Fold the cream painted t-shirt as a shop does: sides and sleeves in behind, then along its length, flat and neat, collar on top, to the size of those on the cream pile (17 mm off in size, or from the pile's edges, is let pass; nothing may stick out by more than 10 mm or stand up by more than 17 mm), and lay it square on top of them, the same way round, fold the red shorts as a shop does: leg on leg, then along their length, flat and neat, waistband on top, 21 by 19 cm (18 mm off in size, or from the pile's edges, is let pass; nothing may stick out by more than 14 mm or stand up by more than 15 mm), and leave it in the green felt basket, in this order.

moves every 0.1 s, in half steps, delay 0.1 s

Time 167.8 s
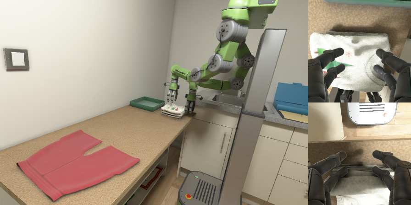C516 R585604571500600500452500412049t518468646i518533647m482533647r482467647e661537559 L547590587500600499544501590060t518539647i518462646m482462647r482538647e578524517

L503528505502506499500
L504526503
L503522501501502502500
L502518499501502502500
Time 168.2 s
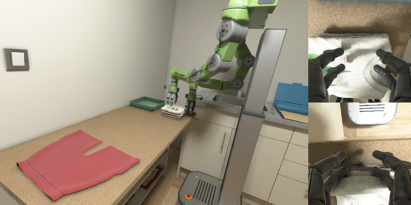C516 R585604571500600500452500412049t518468646i518533647m482533647r482467647e661537559 L548596589500600499547501588060t518539647i518462646m482462647r482538647e578525519

L502514499
L502508499
L501506497
hold
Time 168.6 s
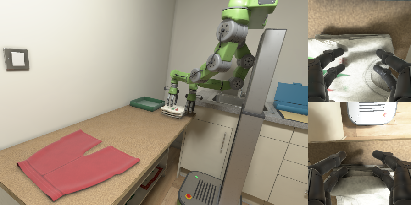C516 R585604571500600500452500412049t518468646i518533647m482533647r482467647e661537559 L548598589500600499548501588060t518539647i518462646m482462647r482538647e578526519

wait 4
L501498497
hold
hold
L501500497
L501506497
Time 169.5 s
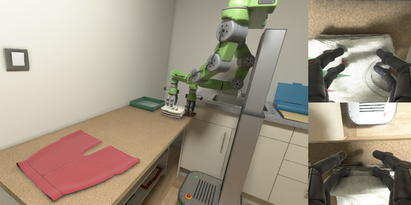C516 R585604571500600500452500412049t518468646i518533647m482533647r482467647e661537559 L548599589500600500548501588060t518539647i518462646m482462647r482538647e578526519

L501510497
L501512497
L501510497
L501508497
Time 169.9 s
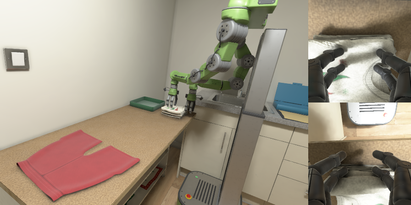C516 R585604571500600500452500412049t518468646i518533647m482533647r482467647e661537559 L548601589500600499548501588060t518539647i518462646m482462647r482538647e578526519

Lt500499500
Li500499501
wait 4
L501502497
L499502498
L497502499i500499500
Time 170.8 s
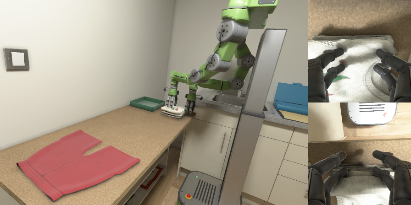C516 R585604571500600500452500412049t518468646i518533647m482533647r482467647e661537559 L548601589499600500548501588060t518538647i518462647m482462647r482538646e578526519

L496502500
L496500500
L495500503
L493502504
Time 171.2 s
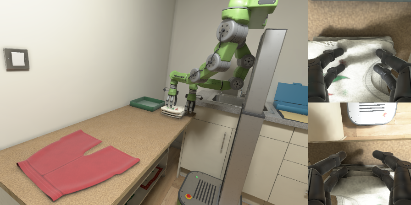C516 R585604571500600500452500412049t518468646i518533647m482533647r482467647e661537559 L547601590500600499548501588060t518538647i518462647m482462647r482538646e577525520

L493502504
L493502504
L493502504
L493502504t501501500
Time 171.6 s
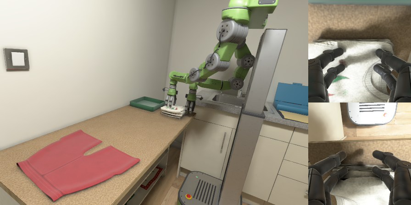C516 R585604571500600500452500412049t518468646i518533647m482533647r482467647e661537559 L546601591500600499548501588060t518537647i518461647m482462647r482538646e576524522

L495502503
L496502502r500501500
L497502499
Li500501500
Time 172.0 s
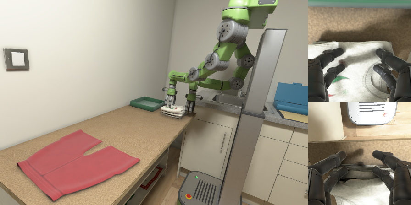C516 R585604571500600500452500412049t518468646i518533647m482533647r482467647e661537559 L545601592500600499548501588061t519538647i518461647m482462647r482538646e575523523

Lt500501500
hold
Lt499501500
hold
Li500501500
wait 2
R501500497
R503500496 L501500497i500501500
R504498495 L501498497
R506498494 L501494497t501500500r500500501
R508498493 L502492499
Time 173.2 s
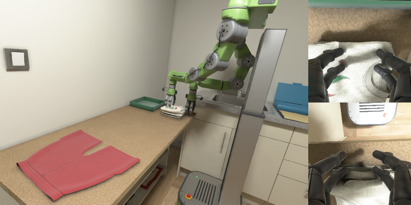C516 R585604571500600500453500412049t518468646i518533647m482533647r482467647e661536559 L545601591500600499548501588060t518538646i518462647m482462647r482538647e575524522

R508496493 L502488499i500501500r500499500
R508494493 L501482497
R508492493 L499478498502500499500t499500500i500501500
R508492493498500501500 L501476497i500499500
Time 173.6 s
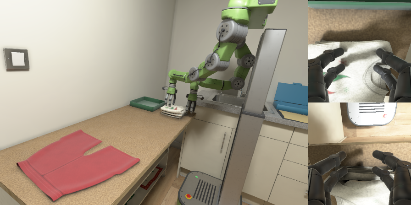C516 R587603570500600500452500412049t518468646i518533647m482533647r482467647e663536559 L544598592500600500548500588060t519538646i518462647m482462647r482537647e576523522

R506488494 L502474495i500499500r500501500
R504484498500498500500 L500470491500498500500
R500476500500494500500t500498500i500502500m500501500r500499500 L497466486500494500500t500502500i500497500m500498500r500503500
R497462504500486500500 L493460474500484500500
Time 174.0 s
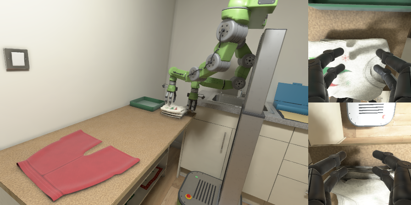C516 R588601569500600500453500412049t518468646i518533647m482533647r482467647e664535559 L544593591500600500547500588061t518538646i518462647m482462647r482538647e576523521

R496450505500478500500t500496500i500503500m500503500r500497500 L488456461500476500500t500504500i500496500m500496500r500504500
R493442508502472499500 L487456448500468500500t500504500i500496500m500496500r500504500
R491442509502468499500t500496500i500504500m500504500r500496500 L486458441500464500500t500504500i500496500m500496500r500504500
R492448511502468499500 L485464442497464499500t500504500i500496500m500495500r500504500
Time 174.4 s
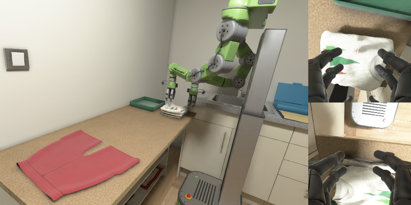C516 R586589572500600500471500404056t518463646i518536647m482536647r482464647e662533559 L542583581500600502527499596070t518543646i518457647m482458647r482543647e577525512

R493458513500468500500t500496500i500504500m500504500r500496500 L484472445497464499500t500503500i500496500r500504500
R492466514500470500500i500503500 L486478449497466499500t500504500i500496500m500496500r500504500
R490470515500470500500t500496500i500504500m500504500r500496500 L487482450497468499500i500496500m500496500r500504500
R491470516502470499500 L487484450497468499500t500504500i500496500m500496500r500504500
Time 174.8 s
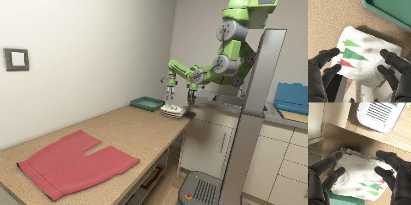C516 R584581575499600499493499400064t518459646i518540647m482540647r482460647e659530559 L538578571500600501503499600079t518547647i518453647m482453647r482547647e578526505

R491470516502470499500t500497500i500504500m500504500r500496500 L488486449500468500500t500503500m500496500r500504500
R489470517502468499500t500497500m500504500r500496500 L488486449500468500500t500503500i500497500m500497500r500504500
R490472519500468500500t500496500i500504500m500504500r500496500 L488486449499468498500t500503500i500497500m500497500r500504500
R489474522501468502500i500504500m500504500r500496500 L486488449497468499500t500503500i500496500m500497500
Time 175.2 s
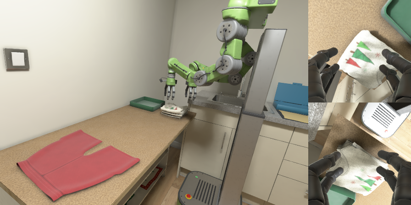C516 R582575579500600500516500401072t518456646i518544647m482544647r482456647e655527559 L536575560500600501480499598086t518551647i518449647m482449647r482551647e580527498

R487476523501468502500t500497500i500504500m500504500r500496500 L486488449498468501500t500503500m500497500r500503500
R486476524500466500500t500496500i500504500m500504500r500496500 L487488448498468501500t500503500i500497500m500496500r500503500
R487476526502466499500i500504500m500504500 L487490448500468500500t500503500i500497500r500503500
R488478527503466501500t500496500i500505500m500504500r500496500 L487492446499466498500t500503500i500496500m500497500r500503500
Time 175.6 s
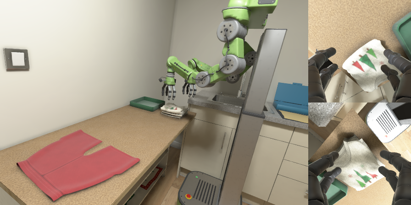C516 R579571584500600500539500408081t518451646i518548647m482548647r482452647e650524560 L533573550500600501458499591093t518555647i518446647m482445647r482555647e582528492

R486480528501466502500i500503500 L487490446497466499500t500503500m500497500r500503500
R484480529500464500500t500495500i500505500m500505500r500495500 L487490446498466501500t500503500i500497500m500497500r500503500
R484482529500464500500t500497500i500503500m500503500r500497500 L487492446498466501500t500503500i500497500m500497500r500503500
R485486531502464499500t500494500i500506500m500506500r500494500 L486494444499466498500t500503500i500497500m500497500r500503500
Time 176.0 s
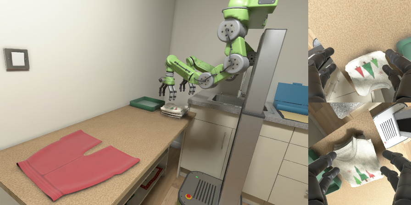C516 R576567590500600499561499421090t518447646i518553647m482553647r482447647e645521561 L530571539500600501437499577100t518558647i518442647m482442647r482558647e584529487

R483488532503464501500t500498501i500502500m500502500r500497500 L487496446499466498500t500503500i500497500m500497500r500503500
R483490532501464502500t500495501i500506500m500506500r500494500 L487496450500468500500m500497500
R486492528501468502500t500499500i500502500m500502500r500498500 L489496454498470501500t500502500i500497500m500497500r500503500
R488494525501472502500t500495500i500505500m500506500r500495500 L491498459498474501500
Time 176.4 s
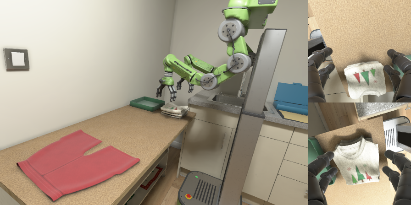C516 R572565597500600499579500438100t518442647i518558647m482558647r482442647e640519564 L526570528500600501420499561106t518561647i518439647m482439647r482561647e586529483

R491496521500478500500t500498500i500502500m500503500r500497500 L493498465498478501500t500502500
R492496518500482500500t500496500i500504500m500504500r500495500 L494500472500484500500
R494498515503486501500r500497500 L496498480500488500500
R496498509503490501500t500498500i500503500m500502500 L499500485499492498500
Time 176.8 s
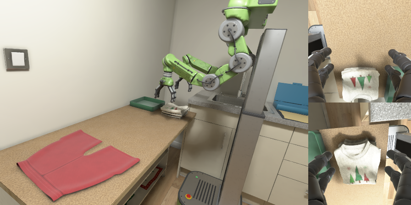C516 R570565600500600499586500449106t518439647i518561647m482561647r482439647e637517565 L525570523500600501414499551110t518563647i518438647m482438647r482562647e587529482

L500500491
R501498502500498500500 L500500496498498501500
hold
hold
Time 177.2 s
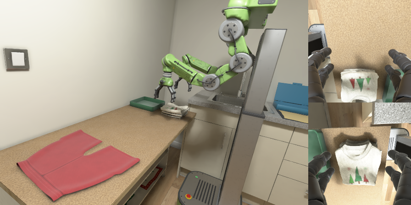C516 R569565601500600500588500452109t518437647i518563647m482562647r482438647e636517566 L524570521500600500412500548110t518563647i518438647m482438647r482562647e587529481

hold
hold
hold
L504500500
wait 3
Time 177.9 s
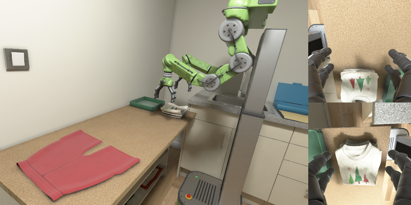C516 R569565601500600500588500452109t518437647i518563647m482562647r482438647e636517566 L525570522500600500412500548110t518563647i518438647m482438647r482562647e587529481

R499500498 L504500503t500499500
R496502497t500502500i500498500m500498500r500502500 L506500506t500497500i500502500m500501500r500499500
R490502499t500505501i500496501m500495501r500505501 L511502512t500495501i500504501m500504501r500496501
R484504500t500512501i500486502m500486502r500514502 L518504517t500488501i500515502m500515502r500485502
R478506501t500503500i500497500m500497500r500503500 L525508525t500496500i500503500m500503500r500497500
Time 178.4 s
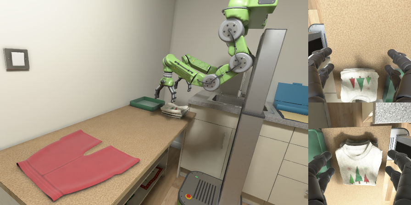C516 R568565601500600500588500452104t518440647i518560647m482560647r482440647e634518567 L526571524500600500412500548104t518560647i518440647m482440647r482560648e587530481

R473510501t500500499i500499499m500499499r500501499 L531512531i500501499m500503499r500497499
R466512500t500498499i500501498m500500498r500499498 L533512536t500502499i500499498m500499498r500501498
R462514500t500503499i500496499r500502499 L536514542502500499500t500497500i500504499m500504499r500496499
R458516502t500504500i500497500m500496500r500504500 L540516544t500491499i500508499r500497499
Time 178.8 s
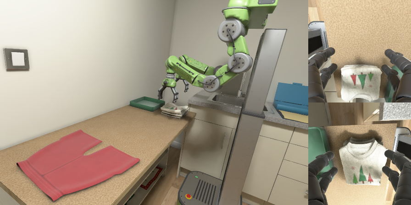C516 R561568602500600500588500452096t518444647i518556647m482554647r482445647e628519569 L532573530500600500412500548095t518556647i518445647m482446647r482554647e589532482

R458518502t500507500i500494500m500495500r500507500 L541518546t500493500i500506500m500506500r500494500
R460520501t500509500m500495500r500505500 L540518544t500490500i500505500m500510500
R463520499t500509500i500493500m500493500r500506500 L539518543t500493500i500507500m500507500r500493500
R464520501t500507500i500490500r500505500 L536520537t500494500i500505500r500489500
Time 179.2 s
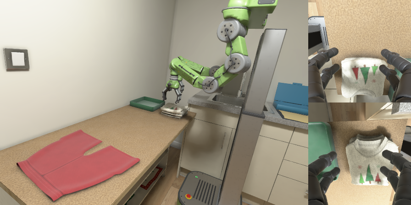C516 R553571602501600500588499452083t518451647i518550647m482550647r482451647e623520571 L539577539500600500412500548080t518547647i518452647m482452647r482549647e589534483

R466520500t500506500i500493500m500493500r500507500 L533518536t500495500i500507500m500506500r500488500
R469522501t500505500i500490500m500489500r500511500 L532518533t500495500i500505500m500505500r500495500
R470522500t500505500i500494500m500488500r500512500 L530518529t500494500i500507500m500507500r500495500
R473524501t500509500i500490500m500489500r500511500 L528520526m500505500r500495500
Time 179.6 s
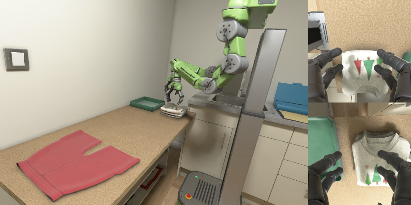C516 R545577603501600500588499452064t518460647i518540647m482540647r482460647e615521574 L547581548500600500412500548064t518539647i518459646m482460647r482538647e589536486

R476524502t500506500i500493500m500494500r500506500 L525520525t500495500i500507500m500507500
R476526502t500510500i500494500m500495500r500505500 L524522523t500495500r500495500
R476526502i500493500m500493500r500507500 L523522522t500495500i500507500m500505500r500495500
R477530499t500507500i500490500m500495500r500505500 L522522520t500495500m500505500r500495500
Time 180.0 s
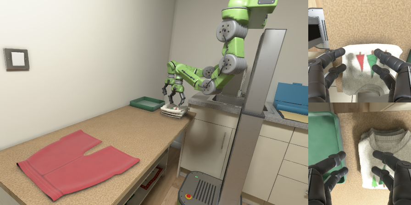C516 R540581603501600500588499452049t518468647i518533647m482532647r482468647e612522575 L551585552500600500412500548052t518534647i518465647m482466647r482534647e589537487

R479532500t500507500i500493500m500493500r500507500 L520522521t500495500i500505500m500505500r500495500
R482532501i500494500m500495500r500505500 L518522517t500495500i500505500m500505500r500495500
R485530501t500505500i500494500m500493500r500508500 L517520514t500495500i500505500m500505500r500495500
R488526500t500505500i500494500 L512518509t500496500i500505500m500506500r500495500
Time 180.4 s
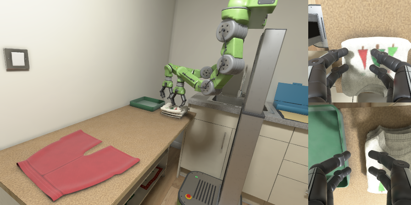C516 R535589604500600500588499452030t518477647i518523647m482524647r482476647e606523576 L555591557500600500412500548039t518527647i518472647m482472647r482527647e590539489

R493524499t500505500i500494500m500495500r500506500 L509518504t500497499i500504499m500505499r500495499
R497522499t500505500i500494500m500495500r500506500 L504516503t500489497i500516495m500516495r500484495
R501522497t500505500i500494500m500495500r500506500 L502516499t500498500i500503500m500503500r500497500
R502520499t500505500i500495500m500495500r500505500 L502516499t500495499i500507498m500508498r500493498
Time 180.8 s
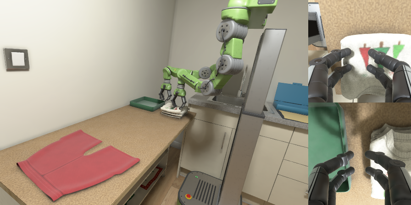C516 R533594604500600500588500452017t518483647i518516647m482518647r482483647e605524576 L557595559500600500412500548021t518519645i518482644m482482645r482517644e590539489

R502518499t500505500i500496500m500495500r500505500e496496502 L502514499t500503501i500496502m500496502r500505502
R502518499t500503499i500495498m500495498r500505498 L502512499t500502501
R502518499t500509496i500485494m500486494r500515494 L501512497i500496502m500497502r500503502
R502516499t500501499i500498499m500498499r500502499 L501512497t500500501i500499501m500498501r500502501
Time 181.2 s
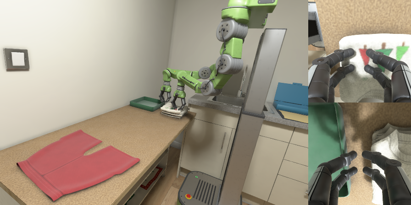C516 R534599604500600500588500452005t518489646i518511646m482512646r482489646e605524577 L557598559500600500412500548024t518520646i518481646m482481646r482519646e590539489

R502512499t500507498i500491497m500491497r500509497 L502510499t500497499i500504499m500505499r500495499
R502510499t500507498i500492497m500491497r500509497 L502508499t500491497i500512496m500513496r500488496
R501506497t500498501i500504502m500503502r500496502 L502506499t500491497i500513496m500514495r500486495
R501504497m500503502 L501504497t500495499i500507498m500507498r500493498
